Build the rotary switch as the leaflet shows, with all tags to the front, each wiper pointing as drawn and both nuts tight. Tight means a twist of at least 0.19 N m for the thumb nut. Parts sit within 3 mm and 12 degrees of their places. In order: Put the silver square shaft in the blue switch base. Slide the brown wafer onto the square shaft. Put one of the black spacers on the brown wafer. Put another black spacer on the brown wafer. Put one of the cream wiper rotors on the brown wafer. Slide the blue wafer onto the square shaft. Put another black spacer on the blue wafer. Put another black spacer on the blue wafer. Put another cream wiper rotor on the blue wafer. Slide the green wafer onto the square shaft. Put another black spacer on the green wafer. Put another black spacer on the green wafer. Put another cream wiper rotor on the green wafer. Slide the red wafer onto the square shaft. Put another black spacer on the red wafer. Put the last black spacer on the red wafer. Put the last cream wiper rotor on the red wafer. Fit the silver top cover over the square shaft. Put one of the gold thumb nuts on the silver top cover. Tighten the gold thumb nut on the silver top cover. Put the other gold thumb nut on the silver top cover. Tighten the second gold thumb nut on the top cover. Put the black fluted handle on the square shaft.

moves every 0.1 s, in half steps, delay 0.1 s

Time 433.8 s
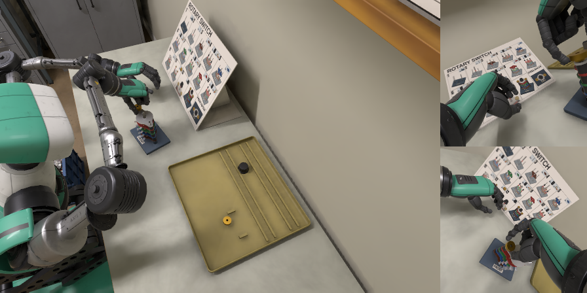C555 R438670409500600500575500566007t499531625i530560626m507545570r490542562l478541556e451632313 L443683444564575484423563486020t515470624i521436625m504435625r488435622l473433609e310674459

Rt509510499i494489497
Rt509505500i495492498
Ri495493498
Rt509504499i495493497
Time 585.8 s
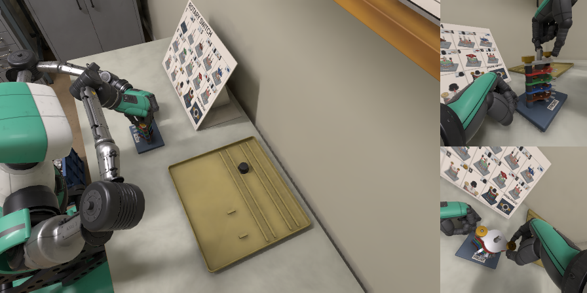C555 R444670392500600500594500534011t515528625i516564625m506545569r490542561l479541556e452630304 L442696417538567437413549499000t521456580i518455624m506457574r490460567l478461560e320676464

R500500500t495498500i505503500
Rt489502500i511499500
Rt485506500i513494500
Rt488508500i510492500
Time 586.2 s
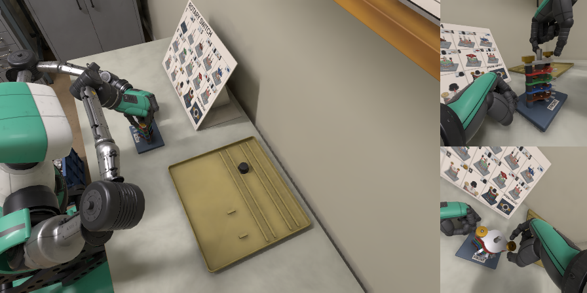C555 R444670392500600500594500534015t508526624i523567625m506545569r490542561l479541556e452630304 L442696417538567437413549499000t521456580i518455624m506457574r490460567l478461560e320676464

Rt496508500i504492499
Rt504510500i497491499
Rt508511499i494490497
Rt509507500
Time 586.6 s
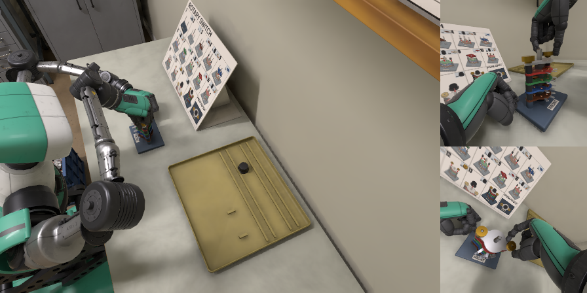C555 R444670392500600500594500534002t501535625i528558625m506545569r490542561l479541556e452630304 L442696417538567437413549499000t521456580i518455624m506457574r490460567l478461560e320676464

Rt509506499i496494498
Rt510506499i496495498
Rt510506499i495495498
Rt511507498i495495497
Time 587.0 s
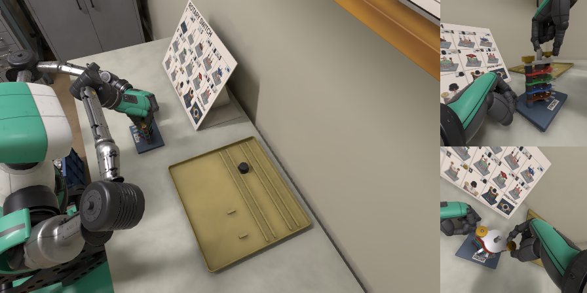C555 R444670392500600500594500534004t504533625i525559625m506545569r490542561l479541556e452630304 L442696417538567437413549499000t521456580i518455624m506457574r490460567l478461560e320676464

Rt511507497i494494497
Rt511508497i494494497
Rt510509497
Rt509510498i497492498
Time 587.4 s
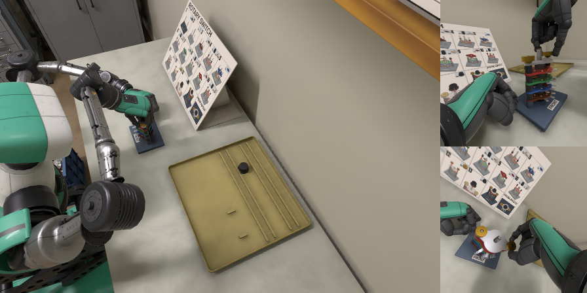C555 R444670392500600500594500534009t511530625i518563625m506545569r490542561l479541556e452630304 L442696417538567437413549499000t521456580i518455624m506457574r490460567l478461560e320676464

Rt504500500i497502500
Rt502497500i498504500
Rt501496500i499505500
Rt498497500i503504500
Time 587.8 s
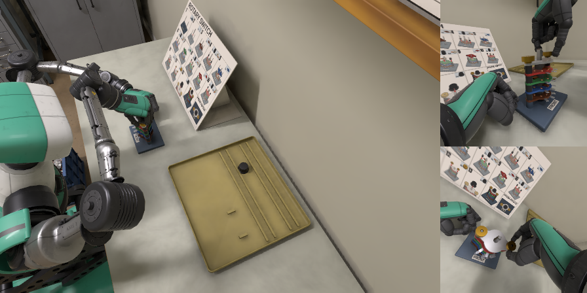C555 R444670392500600500594500534013t514527625i515565625m506545569r490542561l479541556e452630304 L442696417538567437413549499000t521456580i518455624m506457574r490460567l478461560e320676464

Rt492500500i509501500
Rt487504500i514496500
Rt486507500i513493500
Rt493508500i507492500
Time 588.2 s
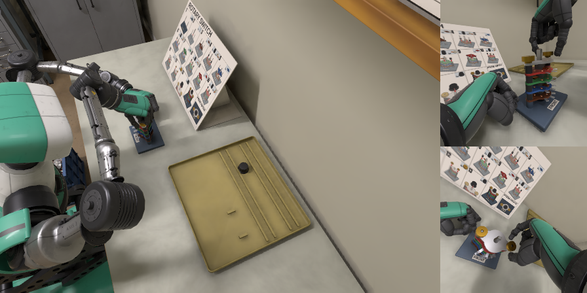C555 R444670392500600500594500534013t504527625i526566625m506545569r490542561l479541556e452630304 L442696417538567437413549499000t521456580i518455624m506457574r490460567l478461560e320676464

Rt501510499i499491499
Rt508511499i495490498
Rt508510498i494490497
Rt509506500i496494498
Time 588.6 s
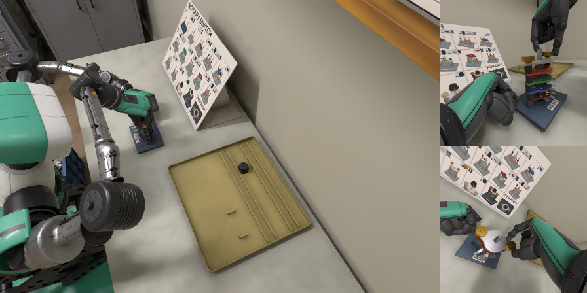C555 R444670392500600500594500534001t501535625i528558625m506545569r490542561l479541556e452630304 L442696417538567437413549499000t521456580i518455624m506457574r490460567l478461560e320676464

Ri495494498
Rt510505499i495495497
Rt511506498i495495497
Rt511506498i494494497
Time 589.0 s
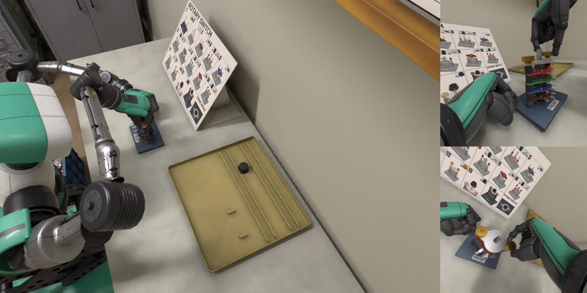C555 R444670392500600500594500534004t504533625i525560625m506545569r490542561l479541556e452630304 L442696417538567437413549499000t521456580i518455624m506457574r490460567l478461560e320676464

Rt512507498i494494498
Rt511508498i494493498
Rt510509497
Ri498491497
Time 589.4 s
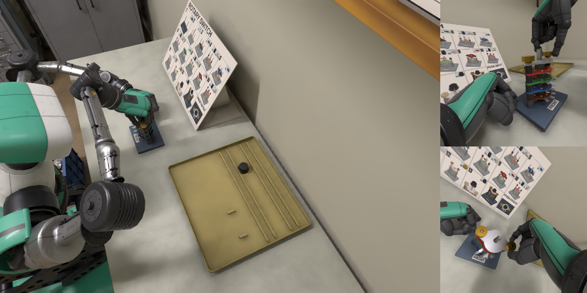C555 R444670392500600500594500534010t511530625i518563625m506545569r490542561l479541556e452630304 L442696417538567437413549499000t521456580i518455624m506457574r490460567l478461560e320676464

Rt503498499i498503499
Rt502496500i499505500
Rt500496500i501505500
Rt493499500i506502500
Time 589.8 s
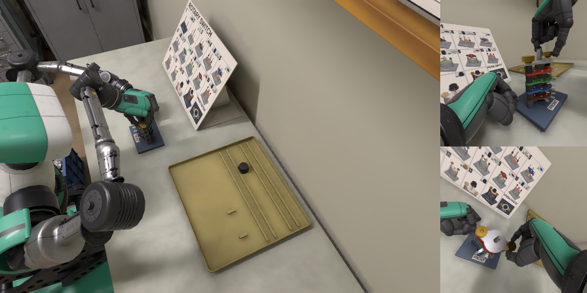C555 R444670392500600500594500534014t515527624i516566625m506545569r490542561l479541556e452630304 L442696417538567437413549499000t521456580i518455624m506457574r490460567l478461560e320676464

R499500499t487503500i511498500
Rt485507500i513494500
Rt490508500i509493500
Rt498508499i503492499
